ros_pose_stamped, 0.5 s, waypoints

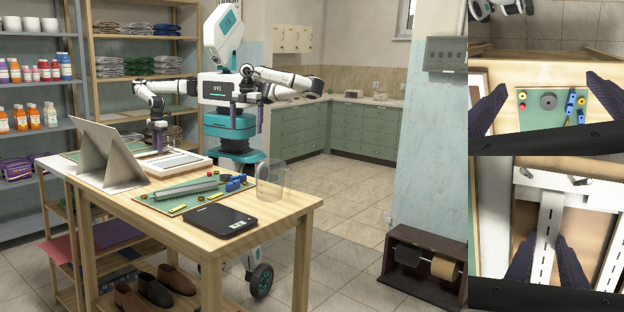R 358 -237 39, 1 0 -100, 19 98 0, 32. L 316 288 216, 0 0 -100, 0 100 0, 128. Base. Camera 1796 1251 572, -79 -55 -26, -57 82 1
right_pose: {position: {x: 0.3584, y: -0.2366, z: 0.0388}, orientation: {x: 0.095, y: 0.996, z: -0.002, w: 0.006}}
right_gripper: {position: 0.0320}
left_pose: {position: {x: 0.3157, y: 0.2878, z: 0.2156}, orientation: {x: 0.000, y: 1.000, z: 0.000, w: 0.000}}
left_gripper: {position: 0.1280}
base: {forward: 0.0000, left: 0.0000, turn_left: 0.000}

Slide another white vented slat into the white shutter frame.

right_pose: {position: {x: 0.3701, y: -0.1706, z: 0.0385}, orientation: {x: 0.094, y: 0.996, z: -0.001, w: 0.003}}
right_gripper: {position: 0.0221}
left_pose: {position: {x: 0.3158, y: 0.2879, z: 0.2152}, orientation: {x: 0.000, y: 1.000, z: 0.000, w: 0.000}}
